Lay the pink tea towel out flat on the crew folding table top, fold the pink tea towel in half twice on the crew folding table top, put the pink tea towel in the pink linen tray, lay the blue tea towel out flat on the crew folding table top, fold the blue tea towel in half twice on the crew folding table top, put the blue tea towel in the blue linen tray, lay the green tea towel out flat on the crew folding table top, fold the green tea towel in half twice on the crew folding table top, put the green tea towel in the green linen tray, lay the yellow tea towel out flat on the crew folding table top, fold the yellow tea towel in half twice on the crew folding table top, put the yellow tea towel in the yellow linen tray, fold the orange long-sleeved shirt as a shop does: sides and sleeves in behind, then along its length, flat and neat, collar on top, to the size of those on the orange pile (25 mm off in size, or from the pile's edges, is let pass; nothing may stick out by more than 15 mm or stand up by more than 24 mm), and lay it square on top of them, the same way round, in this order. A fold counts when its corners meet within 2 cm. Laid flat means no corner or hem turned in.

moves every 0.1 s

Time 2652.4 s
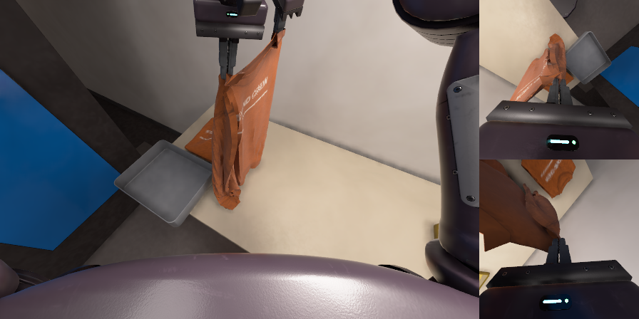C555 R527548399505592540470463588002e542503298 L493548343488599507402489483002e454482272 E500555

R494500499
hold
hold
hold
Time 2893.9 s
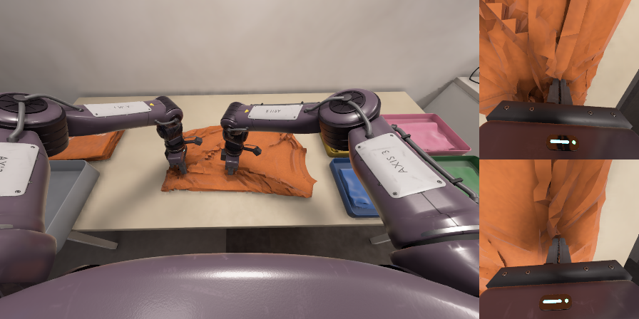C555 R489657346486598486495485401002e548555313 L440657347500598479508479402002e406551305 E500555

hold
hold
hold
hold
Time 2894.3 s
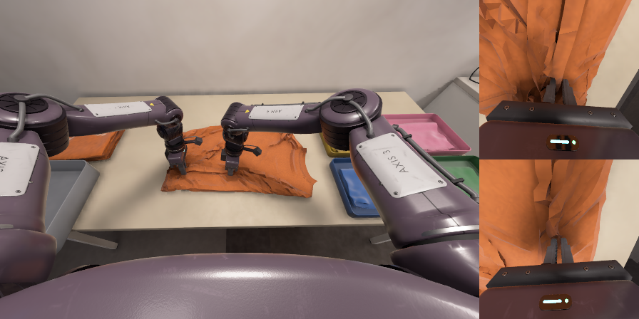C555 R489657346486598487495486401008e549554313 L440657347500598479508479402012e407551305 E500555

hold
hold
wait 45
R500496500 L499497499
R501490501 L500491500
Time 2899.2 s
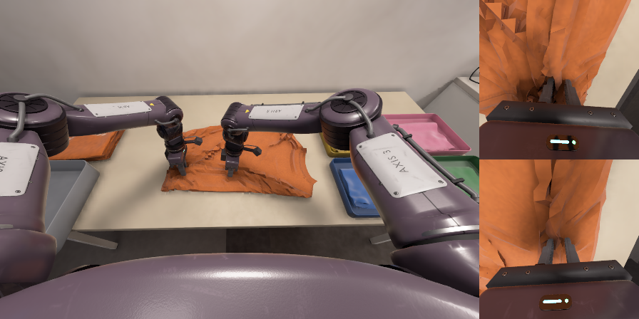C555 R489656345486598487495486401022e549554313 L440656347500598479508479403022e406550305 E500555

R501483502 L500482503
R502480503 L500477504
R501482502 L499481503
R500488501 L498489501
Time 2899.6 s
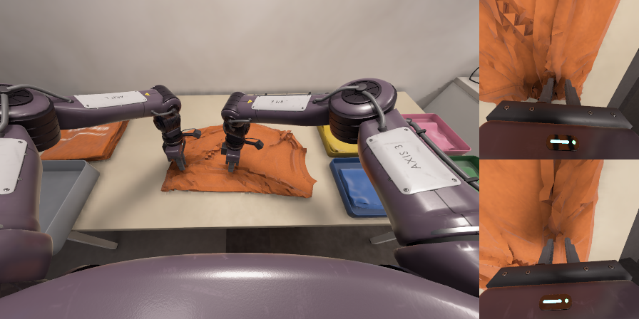C555 R490648347486598487495486401022e551550314 L440648348500598480508480402022e405546305 E500555

R500495500 L499495500
R499499500 L499499500
hold
hold
